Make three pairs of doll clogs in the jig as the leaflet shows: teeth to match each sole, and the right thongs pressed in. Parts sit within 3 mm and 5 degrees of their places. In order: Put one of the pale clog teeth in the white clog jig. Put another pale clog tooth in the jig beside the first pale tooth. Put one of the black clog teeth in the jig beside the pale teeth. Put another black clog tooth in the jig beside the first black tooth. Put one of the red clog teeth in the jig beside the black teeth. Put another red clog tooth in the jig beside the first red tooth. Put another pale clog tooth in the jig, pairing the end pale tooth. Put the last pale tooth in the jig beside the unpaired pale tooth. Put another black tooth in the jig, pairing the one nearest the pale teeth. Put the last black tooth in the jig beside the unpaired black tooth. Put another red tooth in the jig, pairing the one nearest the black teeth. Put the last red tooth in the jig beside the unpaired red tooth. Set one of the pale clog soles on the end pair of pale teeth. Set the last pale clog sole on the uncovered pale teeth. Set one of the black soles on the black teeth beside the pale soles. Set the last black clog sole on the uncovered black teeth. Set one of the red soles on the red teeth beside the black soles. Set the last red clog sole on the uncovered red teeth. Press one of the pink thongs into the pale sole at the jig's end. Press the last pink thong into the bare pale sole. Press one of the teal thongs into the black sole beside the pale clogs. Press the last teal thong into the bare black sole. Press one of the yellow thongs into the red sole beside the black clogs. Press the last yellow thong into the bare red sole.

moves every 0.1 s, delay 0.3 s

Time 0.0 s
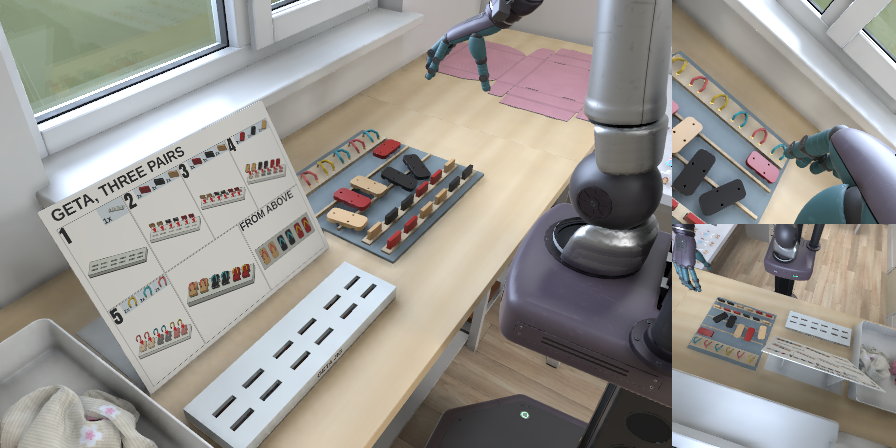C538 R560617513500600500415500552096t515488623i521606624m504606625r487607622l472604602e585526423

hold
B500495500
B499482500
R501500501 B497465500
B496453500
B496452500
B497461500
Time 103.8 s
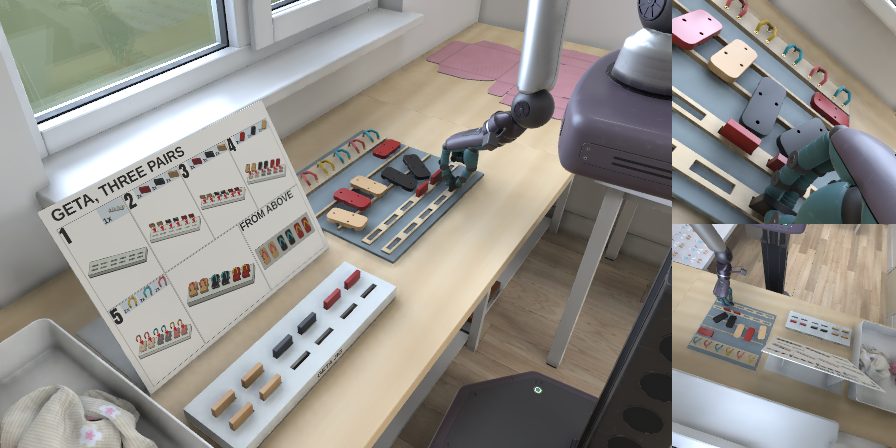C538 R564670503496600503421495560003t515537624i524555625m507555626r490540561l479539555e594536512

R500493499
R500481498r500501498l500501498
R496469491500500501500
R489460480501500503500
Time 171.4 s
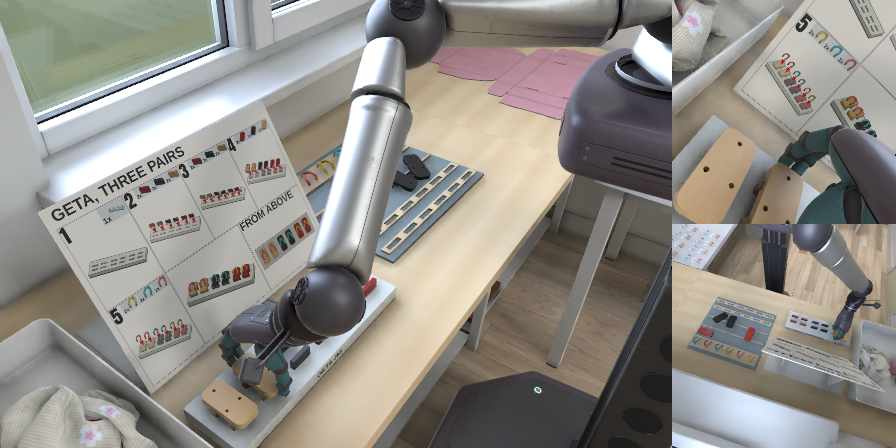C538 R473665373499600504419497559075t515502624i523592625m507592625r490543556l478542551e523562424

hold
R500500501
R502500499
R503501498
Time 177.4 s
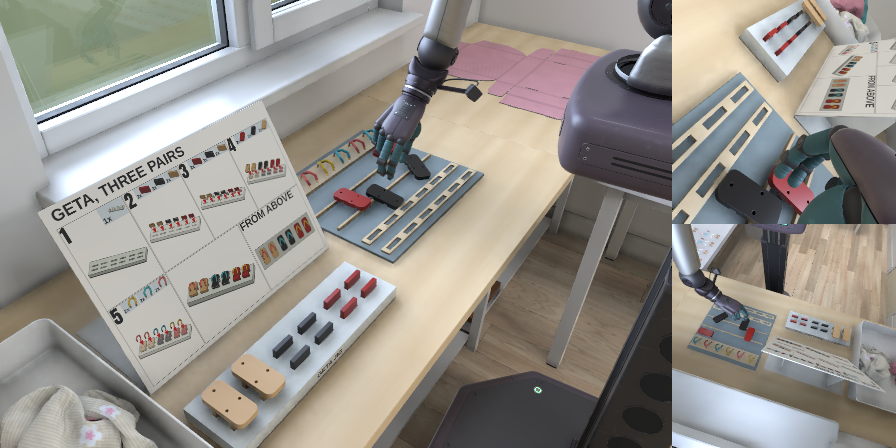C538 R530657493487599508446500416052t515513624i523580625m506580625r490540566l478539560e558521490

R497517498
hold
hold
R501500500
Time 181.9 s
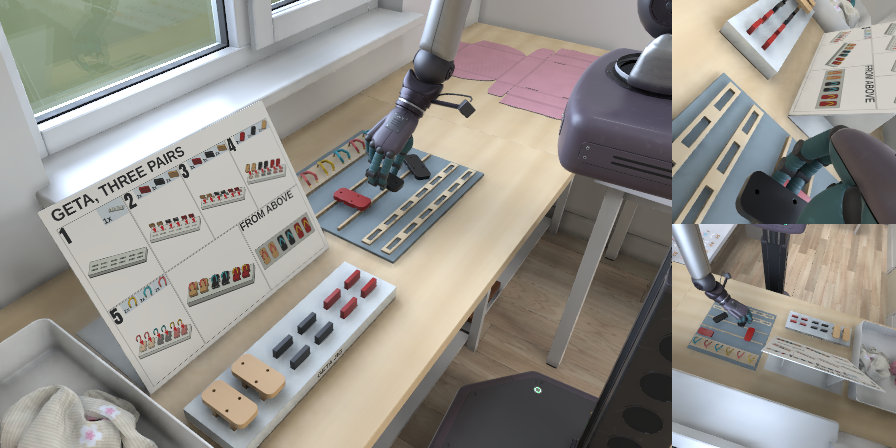C538 R526658489487599509437499423033t515522624i523571625m506571625r490543556l478542551e557523490

R489496471499525500500
R489498470499525500500
R488499469499525500500
R488500469498525500500
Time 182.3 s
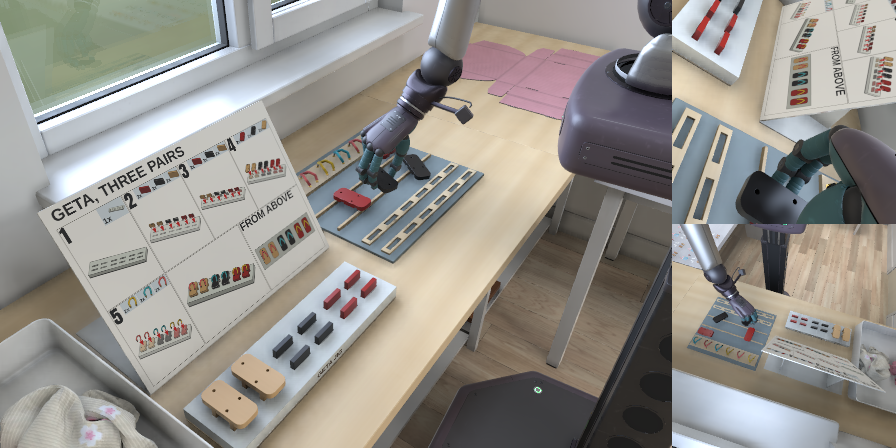C538 R522654480490599510416497446033t515522624i523570625m506571625r490543556l478542551e561517490

R487500469499525500500
R488500470499525500500
R488500470499525500500
R488500471499525500500
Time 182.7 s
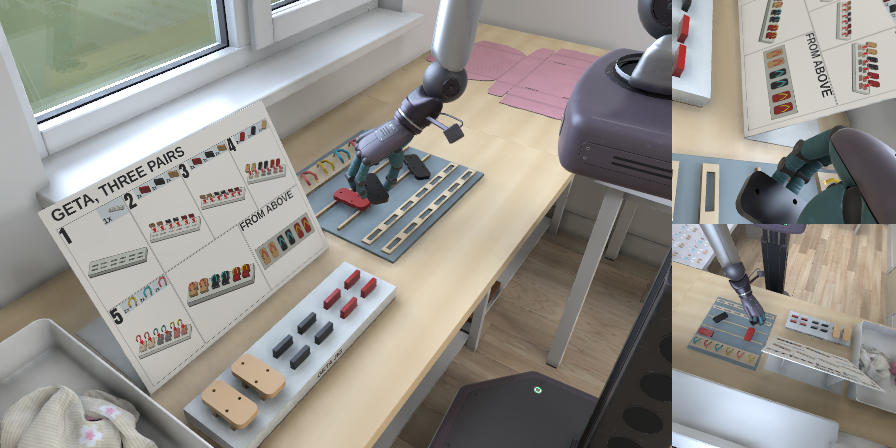C538 R518654470493599510404496472033t515522624i523570625m506571625r490543556l478542551e554516484

R488500471499525500500
R489500471499525500500
R489499471499525500500
R489499471499526500500
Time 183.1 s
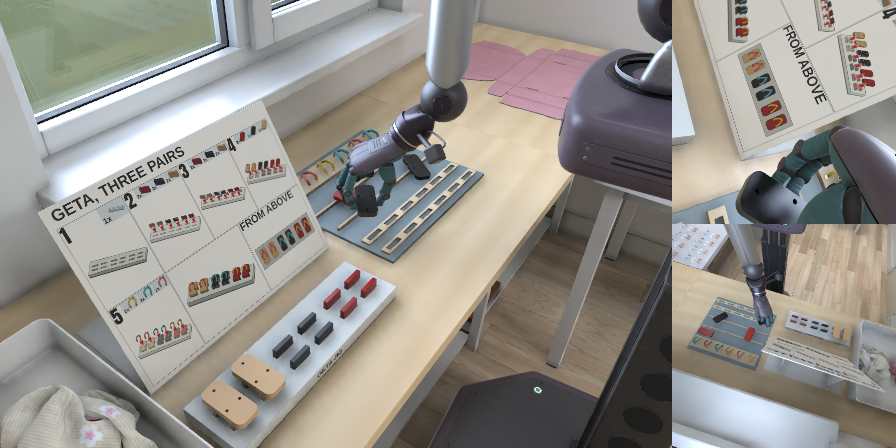C538 R513654460496599510400496500033t515522624i523570625m506571625r490543556l478542551e543517471

R488499471499526500500
R488500470499525500500
R488500470499525500500
R488500470499525500500
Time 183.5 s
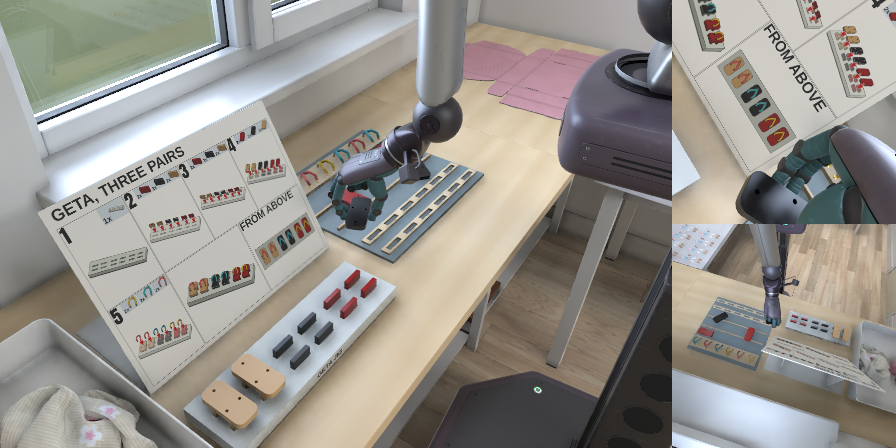C538 R510654452499600510403497525033t515522624i523570625m506571625r490543556l478542551e537517460

R488500470499525500500
R488500470500525501500
R489499470500525501500
R489499470500525501500
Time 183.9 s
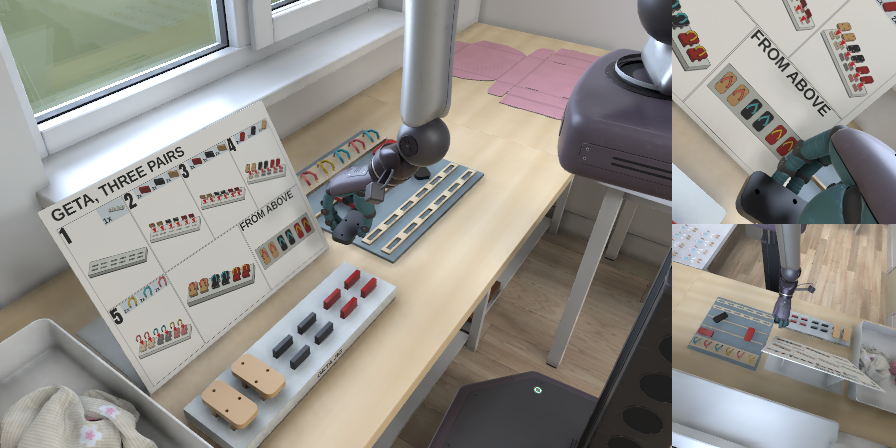C538 R505655442501600508414497551033t515522624i523570625m506571625r490543556l478542551e532518445

R489498471500525501500
R489499471500525501500
R489499471500525501500
R489499470500525501500t500512498
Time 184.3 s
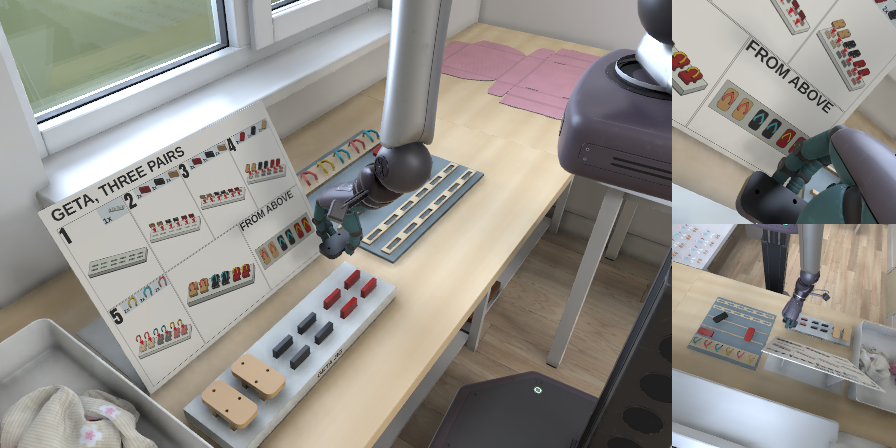C538 R501655432502600507432496573033t515522624i523570625m506571625r490543556l478542551e529519434

R489499469500525502500
R489499470500525501500
R489499470500525502500
R489499471500525501500
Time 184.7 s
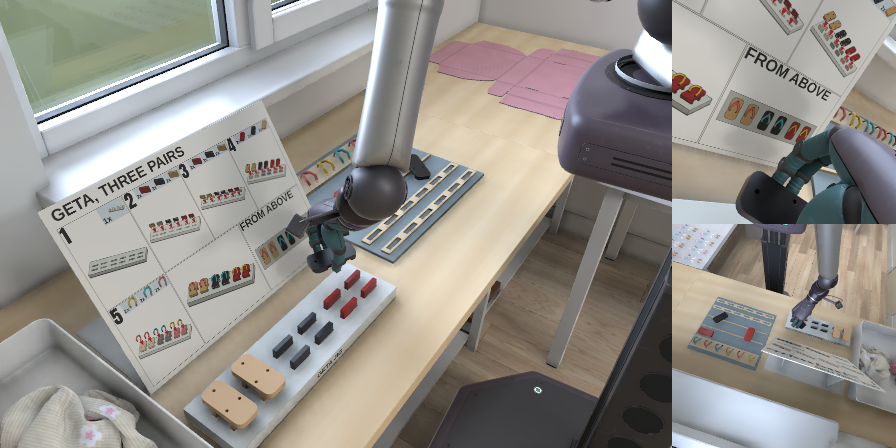C538 R497654421503600506458495591033t515522624i523570625m506571625r490543556l478542551e527524426

R488499471500525502500
R488499471500525501500
R489500470499525502500
R489500470499525502500
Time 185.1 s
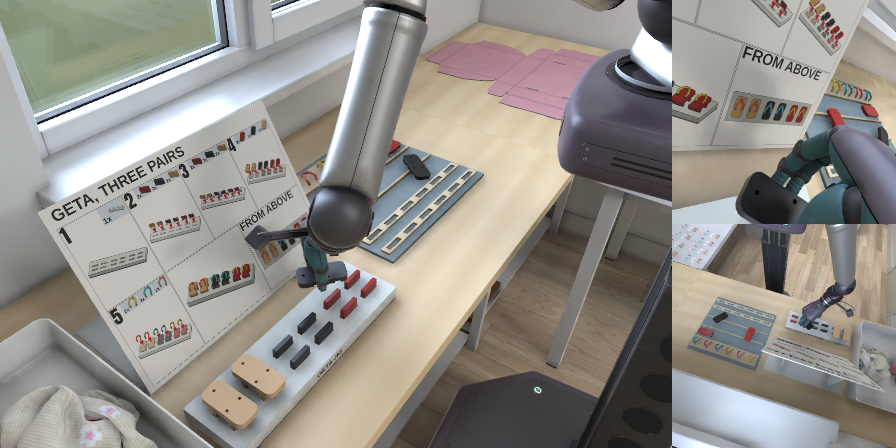C538 R493654412503600506482495598033t514522624i523570625m506571625r490543556l478542551e526529422

R489500470500525502500
R489500471500525501500
R489500471500525501500
R490502474499524501500
